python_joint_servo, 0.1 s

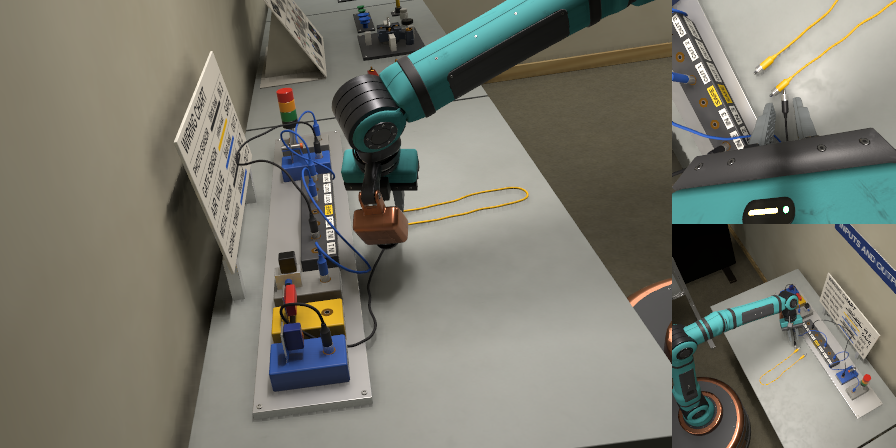R joints 12 6 104 -26 79 -62, 645 -217 76, -21 -39 -90, -84 54 -3, 26. Camera 1005 703 627, -24 -83 -50, -93 35 -14
arm.servo_j([0.203, 0.113, 1.809, -0.447, 1.382, -1.079])
arm.gripper.move(0.026)

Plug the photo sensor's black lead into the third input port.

arm.servo_j([0.214, 0.140, 1.812, -0.436, 1.367, -1.108])
